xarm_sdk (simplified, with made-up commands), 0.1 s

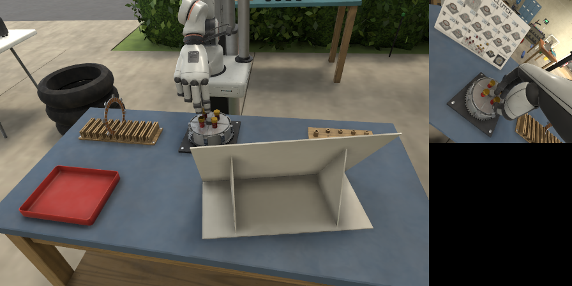R 503 86 118, -1 0 -100, 99 13 -1, 20, tips 21 46 176, 34 87 178, 9 87 177, -14 57 94, -30 55 84. Base. Camera 1304 316 636, -75 -19 -64, -19 98 -7
arm.set_servo_cartesian([502.8, 86.2, 118.1, -179.7, -0.1, 97.7])
arm.set_gripper_position(124)
arm.move_thumb(21.4, 45.9, 176.3)
arm.move_index(33.8, 87.0, 178.3)
arm.move_middle(8.7, 87.2, 177.4)
arm.move_ring(-13.9, 56.7, 93.8)
arm.move_little(-30.0, 55.2, 84.3)
base.move(0.0, 0.0, 0.0)

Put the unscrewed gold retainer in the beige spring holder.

arm.set_servo_cartesian([503.2, 86.2, 118.5, -179.9, 0.4, 90.3])
arm.set_gripper_position(126)
arm.move_thumb(21.4, 46.4, 176.3)
arm.move_index(33.8, 86.6, 178.3)
arm.move_middle(8.7, 86.8, 177.3)
arm.move_ring(-13.9, 56.8, 94.0)
arm.move_little(-29.7, 55.2, 84.2)
